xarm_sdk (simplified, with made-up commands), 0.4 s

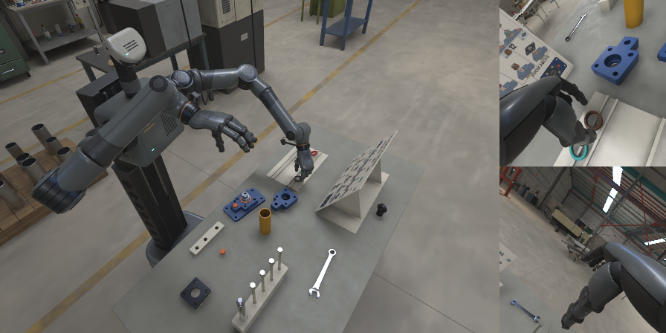R 538 -118 1332, 50 1 -86, 86 0 50, 96, tips 17 -13 122, 29 106 123, 6 107 125, -18 107 121. L 620 305 834, -16 5 -99, -72 68 15, 30, tips 16 -14 124, 26 -78 125, 6 -43 75, -13 -40 67. Base. Camera 863 -628 1839, -35 62 -70, 90 44 -6
right.set_servo_cartesian([538.4, -118.3, 1332.2, 149.8, -0.2, 90.4])
right.set_gripper_position(850)
right.move_thumb(16.9, -12.6, 122.0)
right.move_index(29.1, 106.0, 123.5)
right.move_middle(5.6, 106.9, 124.6)
right.move_ring(-18.0, 106.8, 121.1)
left.set_servo_cartesian([620.2, 305.5, 834.3, 171.5, -4.2, -132.9])
left.set_gripper_position(269)
left.move_thumb(16.4, -13.9, 123.6)
left.move_index(26.4, -78.1, 125.3)
left.move_middle(5.6, -43.4, 74.7)
left.move_ring(-13.1, -40.3, 66.8)
base.move(0.0, 0.0, 0.0)

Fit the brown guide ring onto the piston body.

right.set_servo_cartesian([538.3, -118.5, 1332.2, 149.7, -0.2, 90.4])
left.set_servo_cartesian([620.3, 307.8, 810.7, 173.6, -1.9, -131.0])
left.move_thumb(16.2, -14.3, 123.6)
left.move_index(26.1, -77.8, 125.3)
left.move_middle(5.6, -43.5, 74.0)
left.move_ring(-13.2, -40.4, 66.3)
